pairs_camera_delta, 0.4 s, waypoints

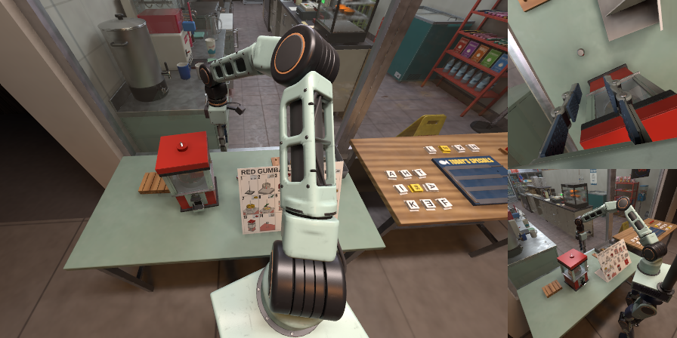R -124 -110 807, 0 66 75, 1 75 -66, 44. Base. Camera 824, 0 -66 -75

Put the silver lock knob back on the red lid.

position x=+35 y=+78 z=+128 rotation rx=+0.2 ry=-15.1 rz=-16.8 | base forward=+0 left=+0 turn_left=+0.0
